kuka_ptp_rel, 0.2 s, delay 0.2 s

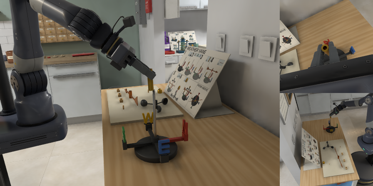R joints 61 20 92 51 37 -71, 407 -416 257, 70 -30 -65, -40 -92 0, 15. Torso joints 508. Base. Camera 133 -980 399, 37 88 -30, 91 -40 -5

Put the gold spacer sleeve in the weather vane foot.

PTP_REL {A1 -0.16, A2 -0.06, A3 0.29, A4 0.16, A5 -0.26, A6 -0.12}
GRIP(0.0)
